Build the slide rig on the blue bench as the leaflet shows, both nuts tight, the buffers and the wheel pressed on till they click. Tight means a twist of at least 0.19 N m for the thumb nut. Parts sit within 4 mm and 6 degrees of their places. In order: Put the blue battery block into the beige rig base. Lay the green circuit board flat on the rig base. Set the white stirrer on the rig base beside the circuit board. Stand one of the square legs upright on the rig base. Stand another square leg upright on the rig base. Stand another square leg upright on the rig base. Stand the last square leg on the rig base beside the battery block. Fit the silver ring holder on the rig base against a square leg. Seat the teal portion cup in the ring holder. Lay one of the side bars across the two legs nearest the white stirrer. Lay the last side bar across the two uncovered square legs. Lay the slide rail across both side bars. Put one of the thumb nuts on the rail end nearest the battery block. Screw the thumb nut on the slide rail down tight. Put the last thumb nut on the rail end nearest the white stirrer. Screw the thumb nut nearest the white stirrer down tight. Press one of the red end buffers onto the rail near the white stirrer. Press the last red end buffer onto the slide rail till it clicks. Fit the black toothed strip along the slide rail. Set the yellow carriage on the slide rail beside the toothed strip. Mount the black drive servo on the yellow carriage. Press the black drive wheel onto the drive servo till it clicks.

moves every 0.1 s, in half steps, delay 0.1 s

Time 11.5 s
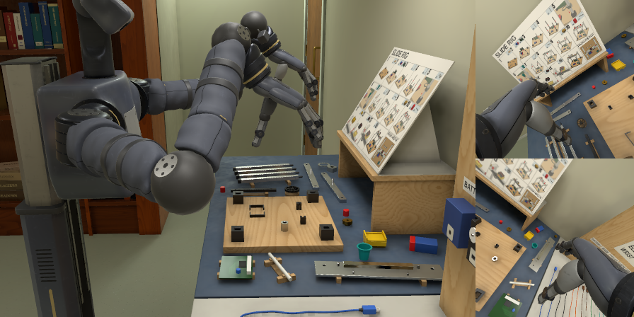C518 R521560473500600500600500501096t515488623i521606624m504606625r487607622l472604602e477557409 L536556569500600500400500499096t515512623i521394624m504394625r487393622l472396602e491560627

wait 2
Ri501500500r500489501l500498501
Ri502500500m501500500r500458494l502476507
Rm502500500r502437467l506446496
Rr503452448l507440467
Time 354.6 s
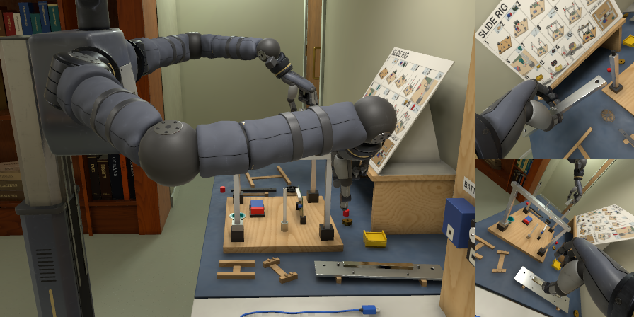C518 R546583459500599517502483599041t515508625i515586626m506543574r490540566l478539559e474546409 L546573598501600500403501522015t515469624i523439625m506439626r490457556l478458551e460524656

L481464485499526501500
L481480482501526501500
L481490476500526500500
L480494472500526500500
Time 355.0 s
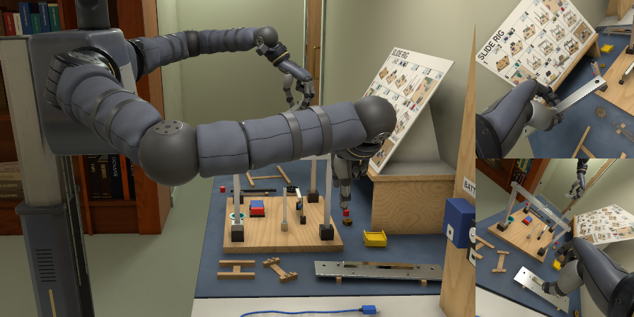C518 R546583458500599517502483599041t515508625i515586626m506543574r490540566l478539559e474546409 L543566595500600500408500539015t515469624i523439625m506439626r490457556l478458551e459523656

L480494472500526500500
L481496471499526501500e503494497
L484498471499526501500
L485496472500526500500
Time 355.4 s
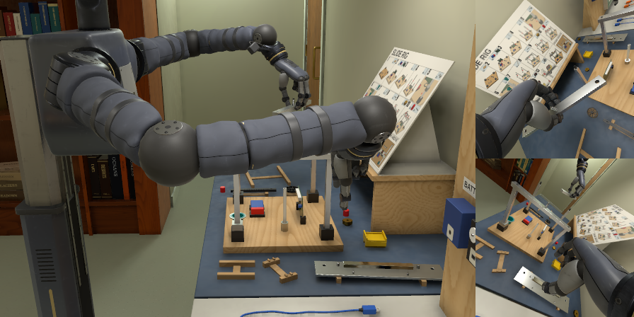C518 R546583459500599517502483599041t515508625i515586626m506543574r490540566l478539559e474547409 L538565588500600500419500559015t515469624i523439625m506439626r490457556l478458551e460523656

L484496473500528500500
L481496473500528500500
L483494475500526500500
L483496475499526501500
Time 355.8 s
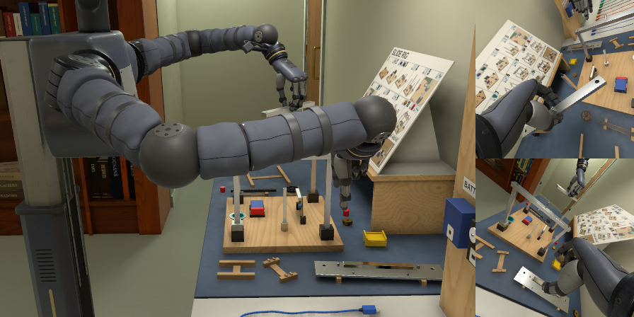C518 R546582459501599517502483599041t515508625i515586626m506543574r490540566l478539559e474547409 L535564582500600500433500574015t515469624i523439625m506439626r490457556l478458551e462523655

L483498472499526501500
L483496472500526500500
L483494475500526500500
L483494475500526500500
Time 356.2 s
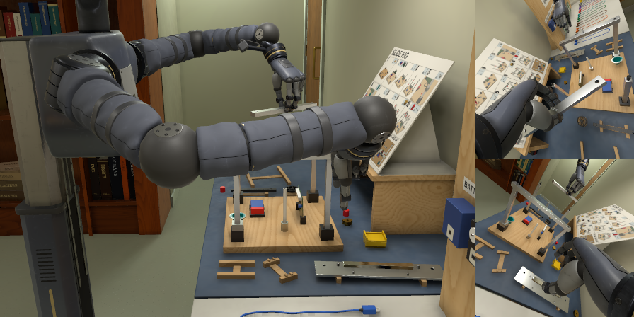C518 R546583458500599517502483599041t515508625i515586626m506543574r490540566l478539559e474547409 L531564576500600500449500586015t515469624i523439625m506439626r490457556l478458551e465524653

L481494473500526500500
L483496472500526500500e517496488
L484502471499526501500t500484495i499508497e517496488
L485504469499526501500
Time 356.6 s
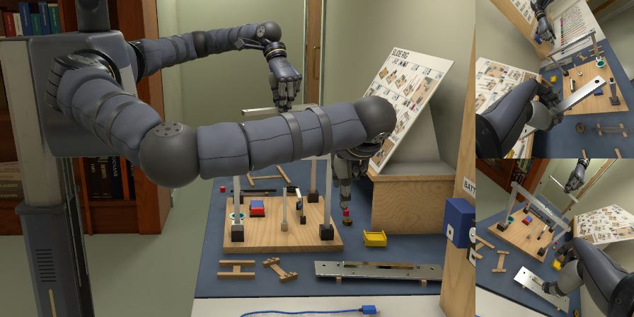C518 R546582458501599517502483599041t515508625i515586626m506543574r490540566l478539559e474546409 L527563570500600500467500594015t515469624i523439625m506439626r490457556l478458551e468523650

L487506470499526499500
L488506472499526499500
L487506470499526499500
L488506469500526500500
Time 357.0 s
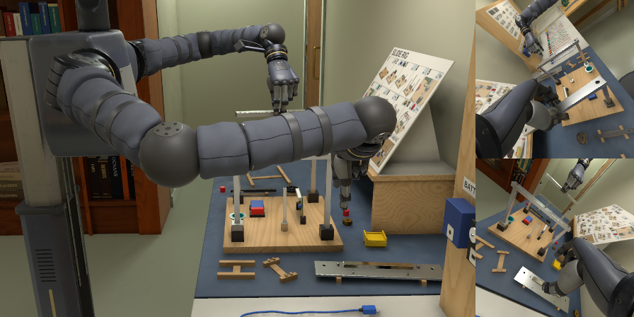C518 R546583458500599517502483599041t515508625i515586626m506543574r490540566l478539559e474547409 L525564564500600499486501599015t515469624i524439625m506439626r490457556l478458551e473525647

L488508469500526500500
L491512472499520499500
L493516479499512499500
L496518487
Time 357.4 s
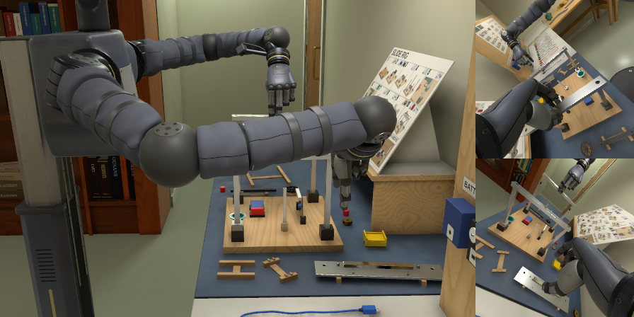C518 R546583458500599517502483599041t515508625i515586626m506543574r490540566l478539559e474546409 L523566558501600499502501600015t515469624i524439625m506439626r490457556l478458551e477526644

L497516492500502500500
L499510496
L500502497
hold
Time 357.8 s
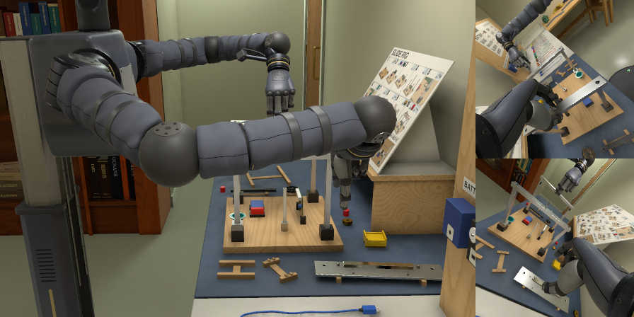C518 R546583458501599517502483599041t515508625i515585626m506543574r490540566l478539559e474546409 L522570556501600499505501600015t515469624i524439625m506439626r490457556l478458551e478528643

hold
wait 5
L500500500
L501500499500498497500
hold
